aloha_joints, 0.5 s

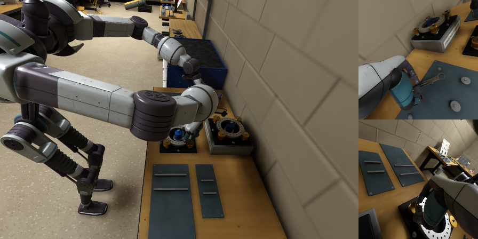R joints 108 19 -108 75 103 -105 -159, 694 -95 862, 0 -1 -100, -82 -58 0, 0, tips 24 43 134, 28 70 136, 9 56 79. L joints 98 53 -96 89 79 -37 9, 796 266 843, -5 -3 -100, -86 51 3, 0, tips 24 -42 134, 28 -68 135, 9 -56 79. Torso joints 483. Base. Camera 548 -707 1554, 9 74 -66, 100 -5 8
[1.716, 0.930, -1.681, 1.546, 1.383, -0.638, 0.150, 0.00, 0.024, -0.042, 0.134, 0.028, -0.068, 0.135, 0.009, -0.056, 0.079, 1.877, 0.334, -1.888, 1.312, 1.805, -1.827, -2.779, 0.00, 0.024, 0.043, 0.134, 0.028, 0.070, 0.136, 0.009, 0.056, 0.079, 0.483, 0.000, 0.000, 0.000]

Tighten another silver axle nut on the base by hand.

[1.545, 1.013, -1.492, 1.717, 0.859, -0.881, 0.952, 0.00, 0.025, -0.050, 0.130, 0.029, -0.063, 0.134, 0.009, -0.056, 0.079, 1.877, 0.333, -1.888, 1.311, 1.804, -1.827, -2.781, 0.00, 0.026, 0.052, 0.129, 0.029, 0.061, 0.131, 0.009, 0.056, 0.079, 0.483, 0.000, 0.000, 0.000]
